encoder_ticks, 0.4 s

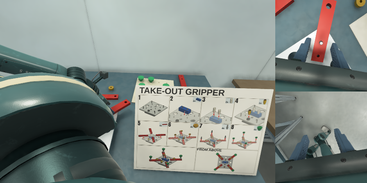R joints 98 97 -94 124 -89 93 -110, 309 -421 167, 0 0 -100, -68 -73 0, 60. L joints 52 126 -88 138 -110 31 25, 241 451 95, 40 1 -92, 2 -100 0, 48. Torso joints 406. Base. Head 50 40. Camera 84 65 524, 49 59 -64, 76 -64 0
3160,3150,974,3458,1034,3108,795,60,2636,3481,1043,3616,799,2406,2328,48,406,0,0,2048,2616,2503

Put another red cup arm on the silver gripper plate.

3160,3150,974,3458,1034,3108,796,60,2634,3531,1068,3570,886,2414,2335,58,406,0,0,2048,2616,2503
